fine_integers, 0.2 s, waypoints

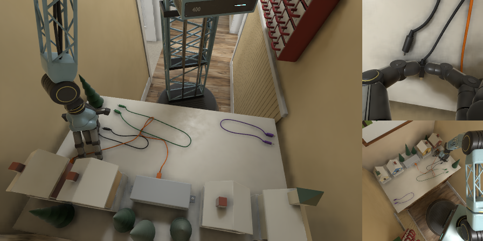R 496 -580 11, 6 0 -100, 100 -8 6, 6, tips 0 -16 157, 30 121 160, 0 13 160, -30 121 160. Base. Camera 923 -321 676, -52 15 -84, 24 97 2
49558,-58021,1070,22746,21047,637,595,0,-1605,15746,3034,12070,16021,0,1320,15959,-3034,12100,15978,0,0,0

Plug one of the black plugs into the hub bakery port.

48733,-58020,1070,22716,21166,600,0,0,-1105,15545,3034,11270,16621,0,719,15587,-3034,11300,16578,43,-2,-2
